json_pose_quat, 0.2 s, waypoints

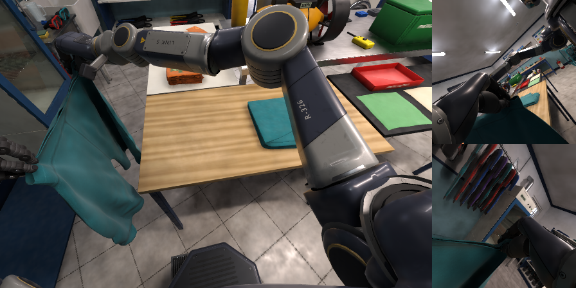R 628 261 1174, 32 56 -76, 38 66 64, 0, tips 14 41 125, 22 52 126, 4 52 126, -12 47 122, -27 49 109. L 313 265 1176, 20 -73 -66, -17 64 -75, 0, tips 14 -40 125, 22 -52 126, 3 -50 126, -12 -46 122, -28 -49 109. Base. Camera 95 -26 1443, 58 -12 -80, -22 -98 -1
{"right": {"position": [0.628, 0.261, 1.174], "rotation": [0.088, 0.244, 0.907, 0.332], "gripper": 0.000, "thumb": [0.014, 0.041, 0.125], "index": [0.022, 0.052, 0.126], "middle": [0.004, 0.052, 0.126], "ring": [-0.012, 0.047, 0.122], "little": [-0.027, 0.049, 0.109]}, "left": {"position": [0.313, 0.265, 1.176], "rotation": [0.055, -0.122, 0.902, -0.409], "gripper": 0.000, "thumb": [0.014, -0.040, 0.125], "index": [0.022, -0.052, 0.126], "middle": [0.003, -0.050, 0.126], "ring": [-0.012, -0.046, 0.122], "little": [-0.028, -0.049, 0.109]}, "base": [0.000, 0.000, 0.000]}

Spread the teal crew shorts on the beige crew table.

{"right": {"position": [0.625, 0.259, 1.178], "rotation": [0.090, 0.243, 0.907, 0.332], "thumb": [0.019, 0.075, 0.108], "index": [0.019, 0.030, 0.116], "middle": [0.005, 0.041, 0.121]}, "left": {"position": [0.309, 0.263, 1.177], "rotation": [0.055, -0.116, 0.905, -0.406], "thumb": [0.019, -0.075, 0.108], "index": [0.019, -0.032, 0.117], "middle": [0.005, -0.041, 0.121], "ring": [-0.012, -0.047, 0.122], "little": [-0.027, -0.049, 0.109]}, "base": [0.095, -0.005, -0.025]}
